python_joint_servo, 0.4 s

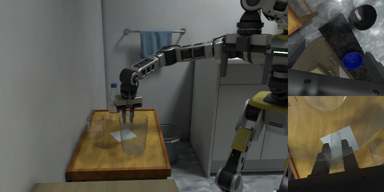R joints 71 59 -80 68 -105 87 -53, 478 -476 110, -8 -15 -98, 89 -46 0, 22. L joints 108 8 -82 76 -74 104 -108, 438 -16 378, 0 0 -100, 0 100 0, 110. Torso joints 274. Camera 1140 230 539, -70 -64 -31, -68 74 0
right.servo_j([1.245, 1.029, -1.399, 1.187, -1.824, 1.516, -0.921])
right.gripper.move(0.022)
left.servo_j([1.893, 0.136, -1.439, 1.331, -1.294, 1.810, -1.892])
left.gripper.move(0.110)
torso.move(0.274)

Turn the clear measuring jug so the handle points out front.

right.servo_j([1.223, 1.070, -1.376, 1.285, -1.789, 1.567, -0.574])
right.gripper.move(0.000)
left.servo_j([1.893, 0.136, -1.439, 1.332, -1.294, 1.810, -1.891])
